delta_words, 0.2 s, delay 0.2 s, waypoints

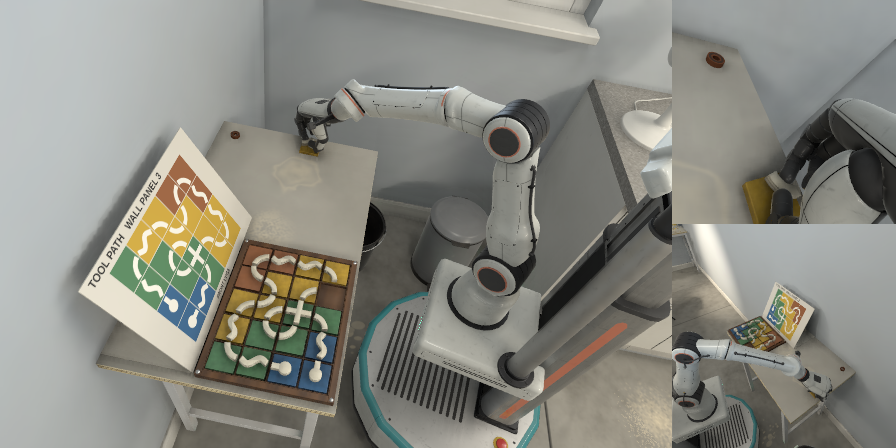R 21 923 1065, -4 100 5, -56 -6 83, 0, tips 25 51 153, 26 80 156, 9 62 101, -14 57 90, -30 56 81. Base. Camera 930, 9 77 63, 99 -11 0

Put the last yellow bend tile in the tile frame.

R up 34 near 9 tipaway 0 open 1t500507498i501494497m500500493r499501493l500502495 B500500500
